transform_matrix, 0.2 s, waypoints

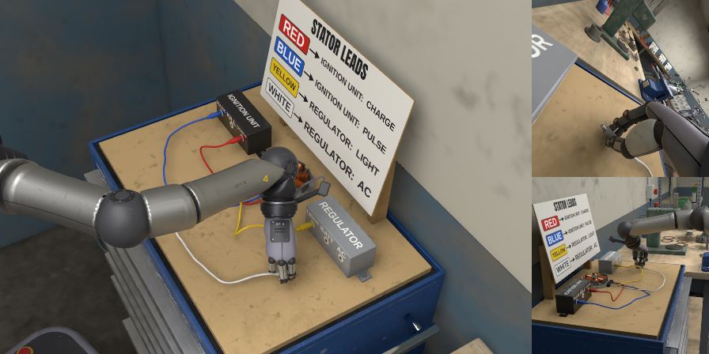R 369 -568 19, 0 0 -100, -72 -69 0, 5, tips 13 29 105, 21 46 106, 7 47 105, -9 36 47. Base. Camera -227 -1091 1067, 51 49 -71, 69 -72 0
matrix: 0.694 -0.719 -0.002 0.369 -0.719 -0.694 -0.005 -0.568 0.002 0.005 -1.000 0.019; gripper: 0.005; thumb: 0.013 0.029 0.105; index: 0.021 0.046 0.106; middle: 0.007 0.047 0.105; ring: -0.009 0.036 0.047
base: 0.000 0.000 0.000

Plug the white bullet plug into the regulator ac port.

matrix: 0.737 -0.676 -0.002 0.373 -0.676 -0.737 -0.004 -0.573 0.002 0.004 -1.000 0.028; gripper: 0.000; thumb: 0.017 0.052 0.095; index: 0.017 0.035 0.101; middle: 0.004 0.036 0.099
